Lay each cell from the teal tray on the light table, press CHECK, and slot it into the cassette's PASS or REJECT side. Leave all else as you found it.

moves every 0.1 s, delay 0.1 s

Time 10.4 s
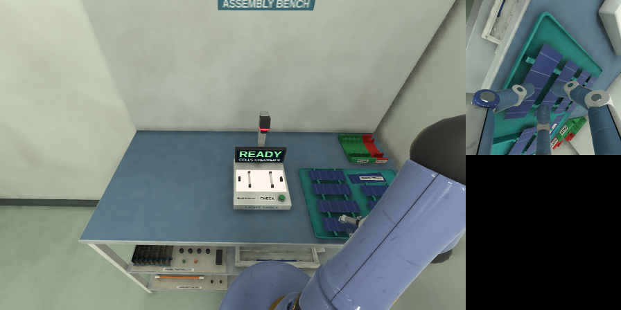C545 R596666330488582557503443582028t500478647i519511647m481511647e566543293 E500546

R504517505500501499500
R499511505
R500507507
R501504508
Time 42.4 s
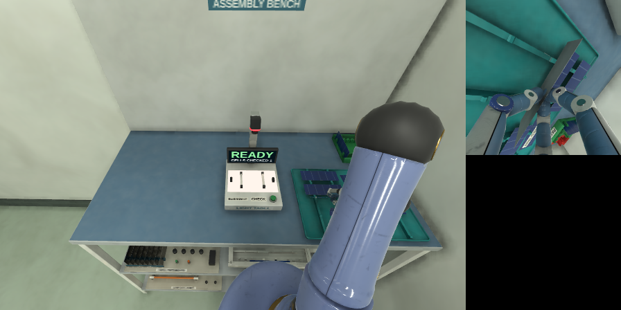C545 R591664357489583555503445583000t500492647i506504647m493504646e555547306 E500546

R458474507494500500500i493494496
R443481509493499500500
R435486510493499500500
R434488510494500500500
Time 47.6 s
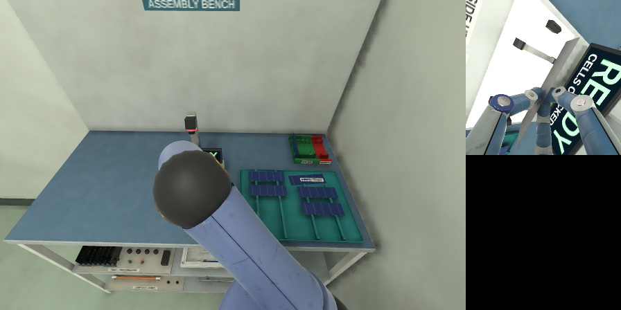C545 R462660384487583554505447584000t500492647i506503647m493504646e485554291 E500546

R500504500
hold
hold
hold
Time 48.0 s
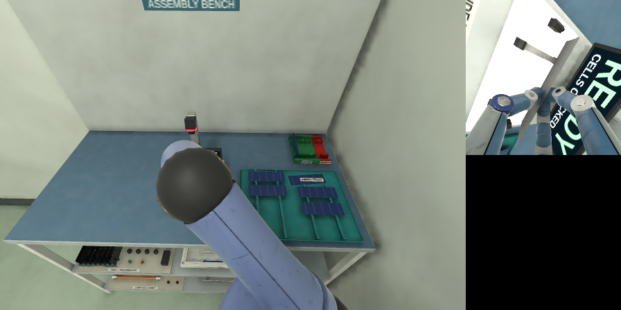C545 R462661385487583554505447584000t500492647i506503647m493504646e485554292 E500546

Rt500506497i496495497m505497497
R500500499t500502499i499498499m502499499
R500501499t500499500i501500500m499500500
R500501499t500499500i501500500m499501500
R500501498t500498500i502501500m498501500
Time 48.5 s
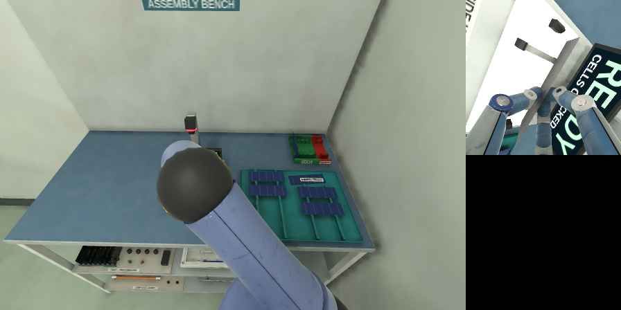C545 R462661384487583554505447584002t500490648i507504647m493505646e486554292 E500546

R500501497t500498500m498501500
R499504497502499498500t500494500i506503500m495502500
R498507496504499497500t500490499i510505500m490505500
R498509494504499498500t500491499i510506500m491505500
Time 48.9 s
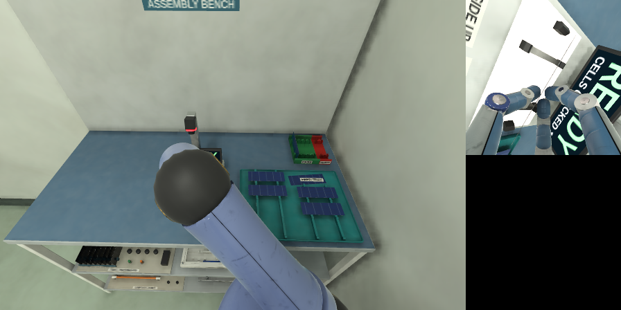C545 R461663383488583555504445583010t500486648i511506647m489507646e485554292 E500546

R499510493i507504500
R501507492
R501503490
R502497486
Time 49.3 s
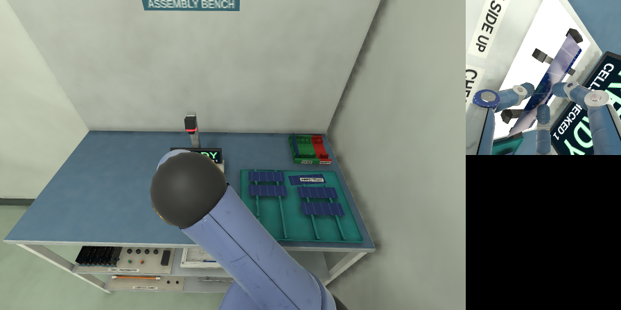C545 R461666380489581557502443582027t500478647i519511647m482511646e484555291 E500546

R505493485
R515491484499502498500
R524490483499503495500
R532489480500505493500
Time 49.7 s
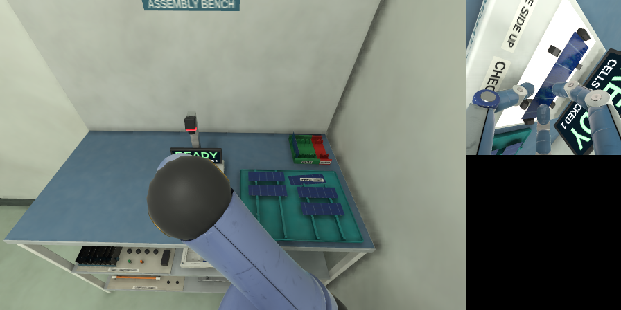C545 R465663373491582557503443582028t500478647i519511647m481511646e485552286 E500546

R535489478500506492500
R529496483500505494500
R519506491
R510514498
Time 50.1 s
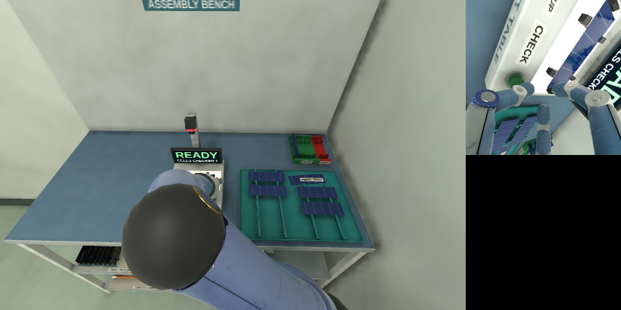C545 R478661366501582557503443582028t500478647i519511647m481511646e483549275 E500546

R503515500500500499500
R500511500
R500504500
R499492501t500497501
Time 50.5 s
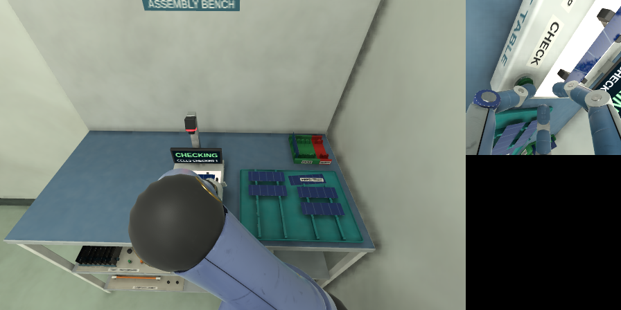C545 R480666365502582557503443582026t500481645i519511647m481511646e483550278 E500546

R495483502
R480483508t500497501
R466489514
R461497519
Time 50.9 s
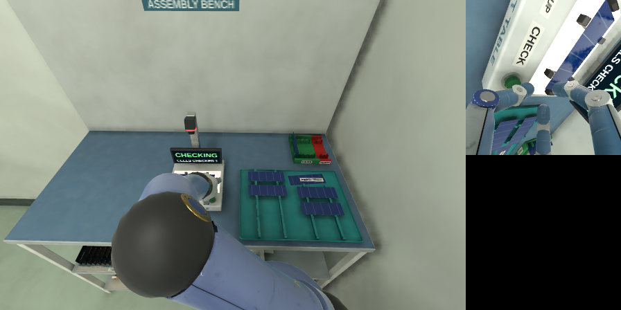C545 R474660368502582557503443582028t500478647i519511647m481511646e480551273 E500546

R465503520t500501500
R479503513
hold
hold
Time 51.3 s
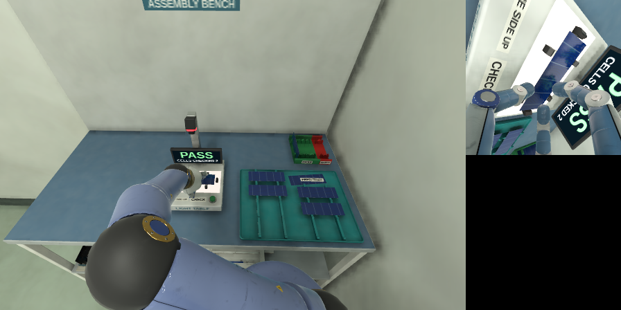C545 R462660374502582557502443582028t500478647i519511647m481511646e470562272 E500546

R501500500
hold
hold
R501499500
hold
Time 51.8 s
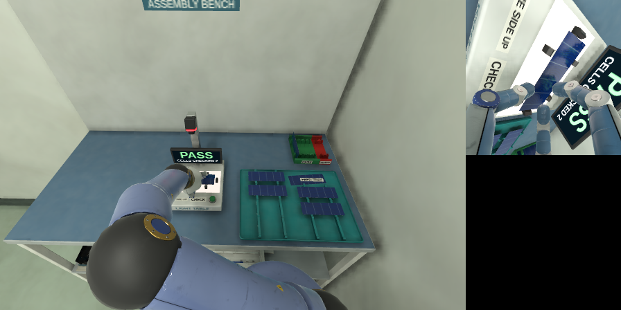C545 R462660374502582557503443582028t500479647i519511647m481511646e470561273 E500546

hold
R495504505500506492500t500497500i502501500m497501500
R488507509500511484500t500496500m497502500
R482509509500513481500t500497500i502501500
R486509509500513482500m499501500
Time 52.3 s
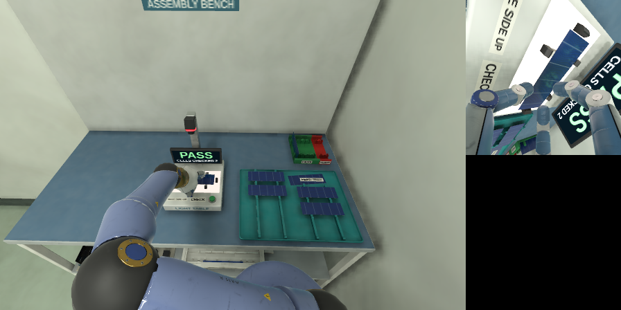C545 R461662376515582556503443582031t500476647i520512647m479512646e461575269 E500546

R492510508500508488500
R497510507
R501506508
R500502508
